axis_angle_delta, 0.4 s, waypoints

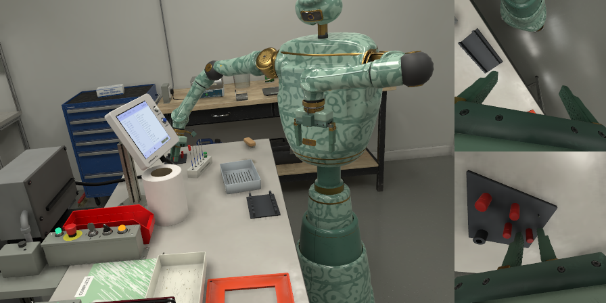R 251 -717 24, 34 -5 -94, 15 99 0, 25. L 321 134 273, 0 0 -100, 0 100 0, 110. Base. Camera 1387 790 769, -66 -66 -37, -67 73 -11

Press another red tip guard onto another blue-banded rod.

right position: 0.0 0.0 0.0; rotation: -0.94 0.29 0.19 0.3; gripper: 0.0
left position: 0.0 0.0 0.0
base: -0.1 0.0 0.0
